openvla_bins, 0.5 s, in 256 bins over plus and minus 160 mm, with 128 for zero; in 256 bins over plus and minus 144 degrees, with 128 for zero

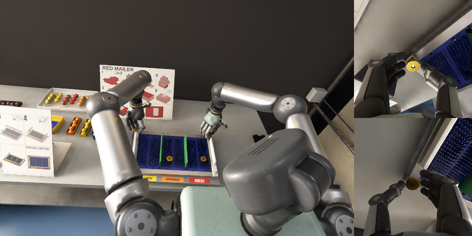R 178 83 1061, -11 77 62, -84 27 -48, 33, tips 0 -26 145, 23 24 146, 0 25 147, -23 24 146. L -214 55 1029, -11 78 61, 71 49 -50, 33, tips 0 26 145, 23 -24 147, 0 -24 147, -23 -24 146. Base. Camera 806, 11 -72 -68

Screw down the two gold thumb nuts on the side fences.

129 127 128 128 130 130 45 128 133 128 128 123 128 128 124 128 128 123 128 129 128 127 128 130 129 22 128 123 128 128 133 128 128 134 128 128 132 128 128 128 128
